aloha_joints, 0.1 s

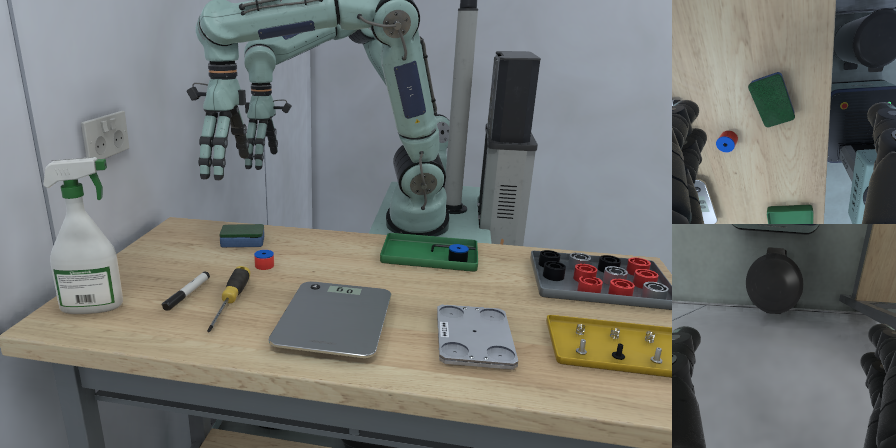R joints -40 37 -4 86 -38 83 -70, 527 71 92, 0 0 -100, 0 100 0, 152, tips 0 -92 177, 15 90 178, -15 90 178. L joints 16 4 -2 90 -49 97 45, 462 486 185, 0 0 -100, 0 -100 0, 152, tips 0 92 177, 15 -91 178, -15 -91 178. Torso joints 361. Camera -28 1621 496, 20 -91 -36, -98 -21 0
[0.273, 0.068, -0.036, 1.567, -0.847, 1.687, 0.789, 1.00, 0.000, 0.092, 0.177, 0.015, -0.091, 0.178, -0.015, -0.091, 0.178, -0.705, 0.653, -0.066, 1.493, -0.669, 1.449, -1.226, 1.00, 0.000, -0.092, 0.177, 0.015, 0.090, 0.178, -0.015, 0.090, 0.178, 0.361]

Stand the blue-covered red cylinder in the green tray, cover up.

[0.275, 0.066, -0.028, 1.551, -0.857, 1.710, 0.778, 1.00, 0.000, 0.092, 0.177, 0.015, -0.091, 0.178, -0.015, -0.091, 0.178, -0.710, 0.648, -0.070, 1.482, -0.672, 1.469, -1.237, 1.00, 0.000, -0.092, 0.177, 0.015, 0.090, 0.178, -0.015, 0.090, 0.178, 0.336]
